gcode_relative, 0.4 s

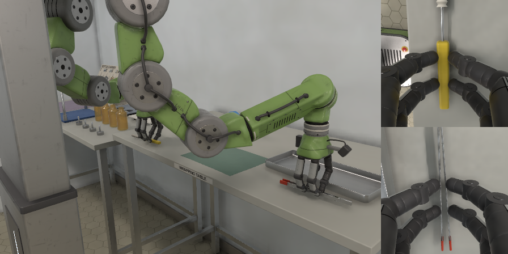R 478 -355 909, 0 0 -100, -100 -4 1, 5, tips 18 -12 146, 18 9 146, -18 11 146, -18 -12 146. L 415 352 904, 0 0 -100, 100 7 0, 9, tips 18 11 147, 18 -15 146, -18 -13 146, -18 13 146. Base. Camera -278 -821 1321, 59 76 -27, 78 -62 -4

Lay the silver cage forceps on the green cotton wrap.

T1 G91 G1 X-0.4 Y-0.1 Z26.9 A0.0 B0.0 C0.0 S0.0
T2 G91 G1 X0.0 Y1.1 Z17.7 A0.0 B0.0 C0.0 S0.0
